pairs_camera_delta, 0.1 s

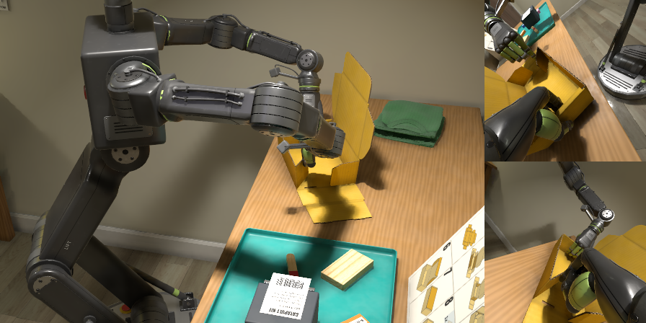R 169 5 1626, -1 65 76, -12 -75 65, 0, tips 21 44 80, 17 49 125, 6 44 75, -10 40 67, -23 39 60. L 178 -72 1831, 2 76 65, 7 -65 76, 3, tips 15 -36 124, 18 -56 125, 4 -53 124, -12 -53 120, -27 -53 109. Base. Camera 1732, -2 -86 -50

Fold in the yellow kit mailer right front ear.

R: position x=-2 y=-1 z=+2 rotation rx=-0.3 ry=-0.6 rz=+0.5 thumb thumb_x=+1 thumb_y=+0 thumb_z=+1 index index_x=+0 index_y=+1 index_z=+0 middle middle_x=+0 middle_y=+0 middle_z=+0 ring ring_x=+0 ring_y=+0 ring_z=+0 | L: position x=+1 y=+5 z=+4 rotation rx=+0.1 ry=+0.1 rz=+0.1 grip=-3 thumb thumb_x=-3 thumb_y=-28 thumb_z=-13 index index_x=+1 index_y=+18 index_z=-8 middle middle_x=+0 middle_y=+5 middle_z=-2 ring ring_x=+0 ring_y=+0 ring_z=+0 little little_x=+0 little_y=+0 little_z=+0
